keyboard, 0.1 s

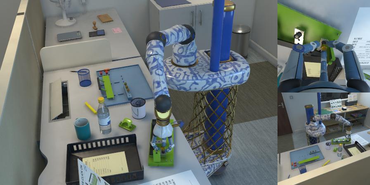R 50 1028 1116, -2 100 0, -22 -1 -98, 26, tips 0 -21 147, 18 10 146, -18 11 147. Base. Camera 1106, -3 54 84, 100 6 0

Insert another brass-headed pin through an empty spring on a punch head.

> z3
